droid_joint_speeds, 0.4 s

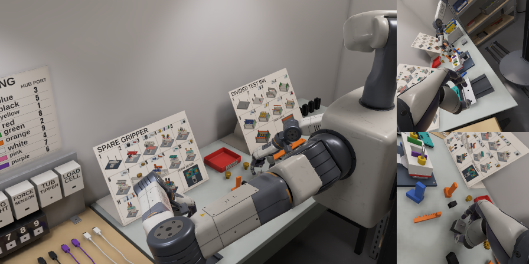R joints 43 53 -72 90 64 -33 -3, 538 -237 43, 0 0 -100, 77 64 0, 26, tips 15 19 124, 15 75 126, 6 43 74, -10 40 66, -22 39 60. L joints 42 75 -62 108 108 -57 -68, 415 296 169, 0 0 -100, -9 100 0, 31, tips 14 -24 125, 24 -70 125, 7 -70 125, -10 -40 66, -22 -39 60. Torso joints 817. Base. Camera -325 947 1059, 63 -60 -50, -69 -72 0

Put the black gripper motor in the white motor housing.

[0.00, 0.00, 0.00, 0.00, 0.00, 0.00, 0.00, 0.83, 0.000, 0.016, 0.000, 0.000, -0.021, 0.000, 0.000, 0.000, 0.000, 0.000, 0.000, 0.000, 0.000, 0.000, 0.000, 0.00, 0.00, 0.00, 0.00, 0.00, 0.00, 0.00, 0.67, 0.000, 0.000, 0.000, 0.000, 0.000, 0.000, 0.000, 0.000, 0.000, 0.000, 0.000, 0.000, 0.000, 0.000, 0.000, 0.000, 0.000, 0.000, 0.000]
